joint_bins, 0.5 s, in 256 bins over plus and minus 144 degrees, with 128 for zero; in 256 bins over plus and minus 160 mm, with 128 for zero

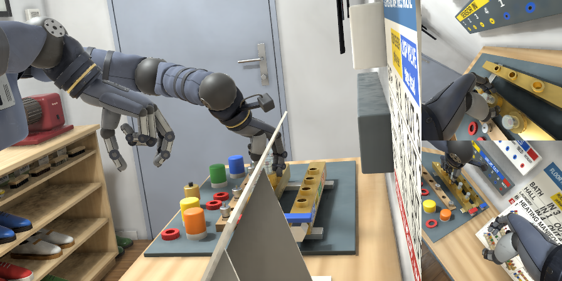R joints 98 69 -96 133 -118 67 -121, 459 -221 214, 0 1 -100, 98 20 0, 40, tips 15 19 124, 24 74 125, 7 74 125, -10 40 66, -22 39 59. L joints 72 11 -83 69 38 -99 109, 641 90 80, 1 -1 -100, -60 -80 0, 30, tips 15 -24 124, 24 -69 125, 6 -69 125, -10 -40 66, -21 -39 60. Torso joints 756. Base. Camera 688 -990 399, -15 97 -21, 98 12 -14

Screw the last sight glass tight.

128 128 128 128 128 128 128 107 128 128 128 128 128 128 128 128 128 128 128 128 128 128 128 128 130 128 131 127 131 124 30 128 124 126 127 126 128 128 126 127 128 128 124 129 128 125 128 128 128 128
